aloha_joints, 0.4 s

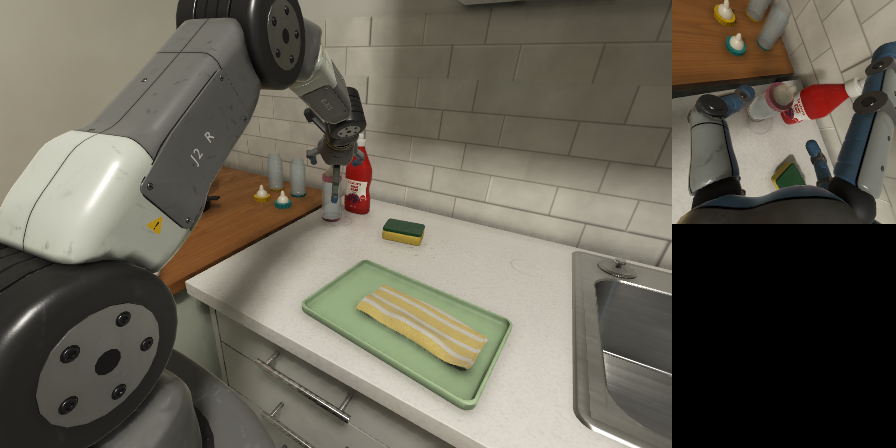R joints -10 45 73 64 25 14, 635 198 181, 64 50 -58, 59 -81 -4, 84, tips 0 -49 123, 96 0 108, 0 49 123, -97 0 108. Torso joints 278. Camera -10 -222 384, 76 49 -43, 55 -84 2
[-0.176, 0.779, 1.267, 1.118, 0.433, 0.247, 0.66, 0.000, -0.049, 0.123, 0.096, 0.000, 0.108, 0.000, 0.049, 0.123, -0.097, 0.000, 0.108, 0.278]

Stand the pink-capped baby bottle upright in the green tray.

[-0.182, 0.819, 1.201, 1.108, 0.449, 0.211, 0.67, 0.000, -0.049, 0.123, 0.096, 0.000, 0.109, 0.000, 0.049, 0.123, -0.098, 0.000, 0.108, 0.278]
